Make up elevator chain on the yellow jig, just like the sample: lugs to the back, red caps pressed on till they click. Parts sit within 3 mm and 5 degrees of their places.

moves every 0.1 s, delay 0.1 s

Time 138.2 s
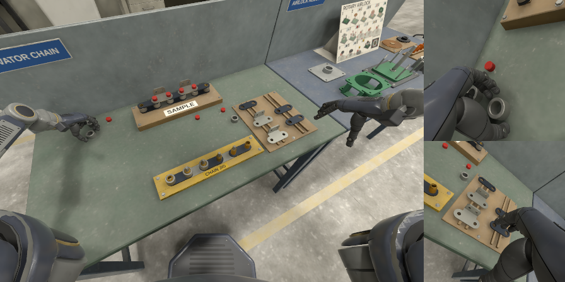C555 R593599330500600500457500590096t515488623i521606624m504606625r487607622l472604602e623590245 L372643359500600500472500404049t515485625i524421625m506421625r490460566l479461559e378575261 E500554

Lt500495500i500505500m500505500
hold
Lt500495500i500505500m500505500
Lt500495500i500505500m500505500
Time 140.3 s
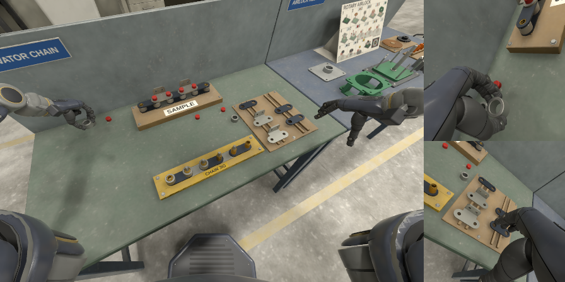C555 R593599330500600500457500590096t515488623i521606624m504606625r487607622l472604602e623589245 L382623357500600501475500403025t515474624i524434625m506434625r490460558l479460552e375561256 E500554

L548489488500495499500r500499499l500499499e501471496
L550493488500494499500e504467502
L551497488500494500500e507466509
L552499487500494500500r499499499e507478512
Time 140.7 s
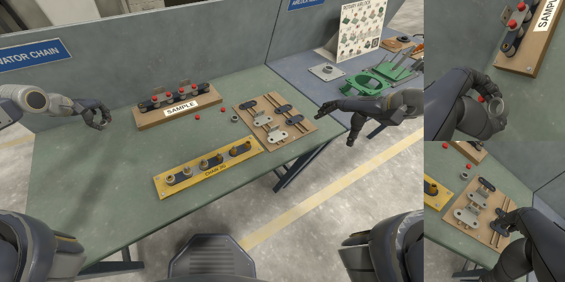C555 R593599330500600500457500590096t515488623i521606624m504606625r487607622l472604602e623589245 L402619352499600500483500401025t515474624i524434625m506434625r490459557l478459551e376548254 E500554

L552499487500495499500e504493512
L551499487500494499500e502508515
L551499488500494499500e503510520
L551499489500494499500
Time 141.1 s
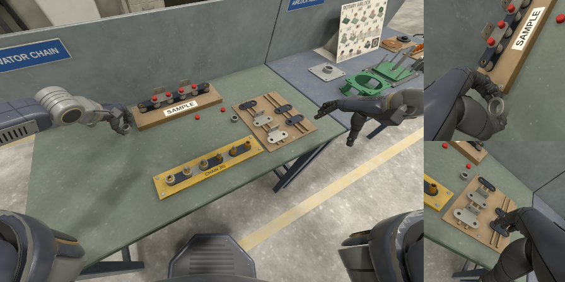C555 R593599330500600500457500590096t515488623i521606624m504606625r487607622l472604602e623589245 L425619347500600500491500400025t515474624i524434625m506434625r490458556l478459551e377543259 E500554

L551499488500494500500
L551500488500494500500
L551500488500494500500e518506542
L551499487499494500500e525502546
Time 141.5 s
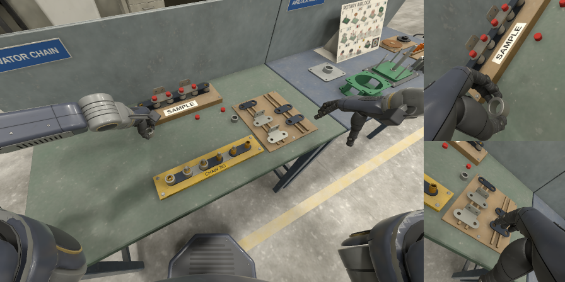C555 R593599330500600500457500590096t515488623i521606624m504606625r487607622l472604602e623589245 L448619342500600500500500400025t515474624i524434625m506434625r490458556l478459551e381547272 E500554

L551499487500494500500e532504548
L551499488500494500500e538507548
L551500487500495500500e544508546
L551500487500495500500e547508542
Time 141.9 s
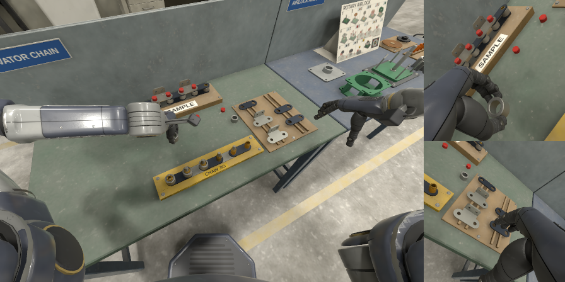C555 R593599330500600500457500590096t515488623i521606624m504606625r487607622l472604602e622590245 L470619337500600500509500400025t515474624i524434625m506434625r490458556l478459551e394549293 E500554

L551500488500494499500e554508538
L550501488500494500500e557508533
L549502487500495500500e559505526
L544505488500496500500e553502519
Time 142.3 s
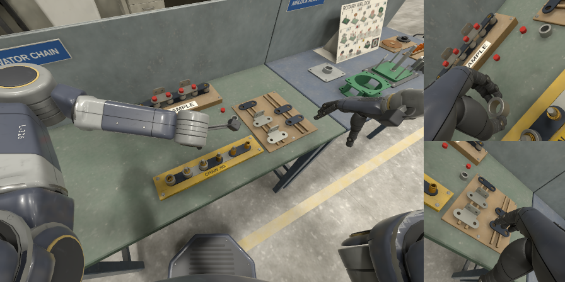C555 R593600330500600500457500590096t515488623i521606624m504606625r487607622l472604602e622589245 L492620332500600500517500402025t515474624i524434625m506434625r490458556l478459551e417553310 E500554

L536506491500496500500e546504512
L525509493500497500500e533507507
L514510495e519509503
L505507498500499499500e509505501
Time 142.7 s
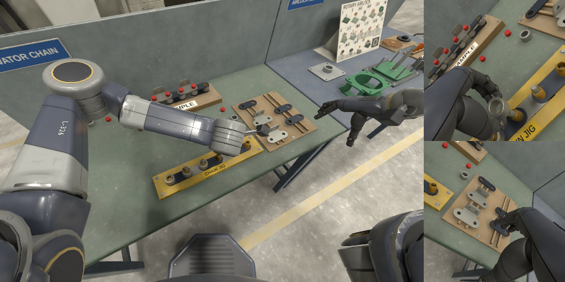C555 R593599330500600500457500590096t515488623i521606624m504606625r487607622l472604602e622589245 L507623328499600500522500403025t515474624i524434625m506434625r490458556l478459551e437554316 E500554

Lt504476492i498514496r500499499
L499500499
hold
hold
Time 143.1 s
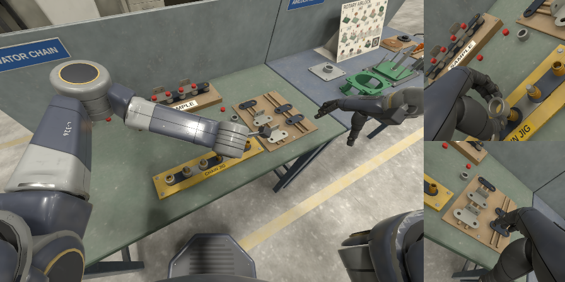C555 R593599330500600500457500590096t515488623i521606624m504606625r487607622l472604602e622589245 L508624328500600500523500403025t516474624i524434625m506434625r490457556l478459551e439555316 E500554

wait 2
L498499499
hold
L498499499
Lt501475492
